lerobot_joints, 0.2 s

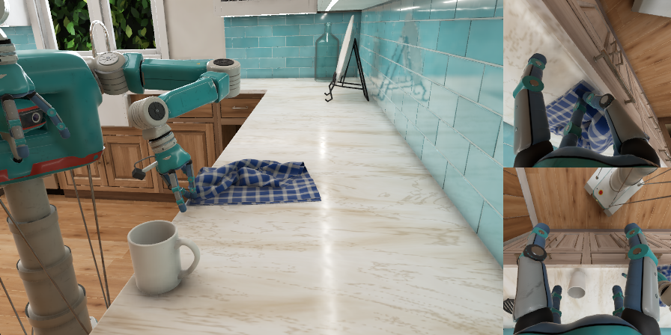R joints 106 28 -69 83 107 -97 -10, 419 1 233, 0 0 -100, 0 100 0, 126, tips 0 -73 123, 72 0 123, 0 72 123, -72 0 123. L joints 62 70 -69 131 -116 95 -52, 381 318 24, 20 27 -94, -56 -76 -34, 0, tips 0 1 122, 76 0 121, 0 -9 129, -79 0 121. Torso joints 475. Camera 1141 -23 401, -77 53 -36, 58 81 -3
{"right_j1.pos": 106.4, "right_j2.pos": 27.6, "right_j3.pos": -69.4, "right_j4.pos": 83.4, "right_j5.pos": 107.1, "right_j6.pos": -97.5, "right_j7.pos": -10.0, "right_grip.pos": 100, "right_thumb_x.pos": 0.0, "right_thumb_y.pos": -72.5, "right_thumb_z.pos": 123.2, "right_index_x.pos": 72.4, "right_index_y.pos": 0.0, "right_index_z.pos": 123.3, "right_middle_x.pos": 0.0, "right_middle_y.pos": 72.4, "right_middle_z.pos": 123.3, "right_ring_x.pos": -72.4, "right_ring_y.pos": 0.0, "right_ring_z.pos": 123.3, "left_j1.pos": 61.8, "left_j2.pos": 69.5, "left_j3.pos": -68.7, "left_j4.pos": 130.7, "left_j5.pos": -115.6, "left_j6.pos": 95.0, "left_j7.pos": -52.0, "left_grip.pos": 0, "left_thumb_x.pos": 0.0, "left_thumb_y.pos": 1.4, "left_thumb_z.pos": 122.4, "left_index_x.pos": 76.2, "left_index_y.pos": 0.0, "left_index_z.pos": 121.4, "left_middle_x.pos": 0.0, "left_middle_y.pos": -8.7, "left_middle_z.pos": 128.7, "left_ring_x.pos": -78.9, "left_ring_y.pos": 0.0, "left_ring_z.pos": 120.8, "t1.pos": 475.1}

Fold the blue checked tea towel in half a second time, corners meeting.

{"right_j1.pos": 106.4, "right_j2.pos": 27.7, "right_j3.pos": -69.4, "right_j4.pos": 83.4, "right_j5.pos": 107.1, "right_j6.pos": -97.5, "right_j7.pos": -10.1, "right_grip.pos": 100, "right_thumb_x.pos": 0.0, "right_thumb_y.pos": -72.5, "right_thumb_z.pos": 123.2, "right_index_x.pos": 72.3, "right_index_y.pos": 0.0, "right_index_z.pos": 123.3, "right_middle_x.pos": 0.0, "right_middle_y.pos": 72.3, "right_middle_z.pos": 123.3, "right_ring_x.pos": -72.3, "right_ring_y.pos": 0.0, "right_ring_z.pos": 123.3, "left_j1.pos": 61.8, "left_j2.pos": 69.5, "left_j3.pos": -68.7, "left_j4.pos": 130.7, "left_j5.pos": -115.5, "left_j6.pos": 95.1, "left_j7.pos": -52.0, "left_grip.pos": 8, "left_thumb_x.pos": 0.0, "left_thumb_y.pos": 18.4, "left_thumb_z.pos": 123.4, "left_index_x.pos": 92.2, "left_index_y.pos": 0.0, "left_index_z.pos": 112.4, "left_middle_x.pos": 0.0, "left_middle_y.pos": -18.7, "left_middle_z.pos": 123.7, "left_ring_x.pos": -94.9, "left_ring_y.pos": 0.0, "left_ring_z.pos": 109.8, "t1.pos": 475.1}
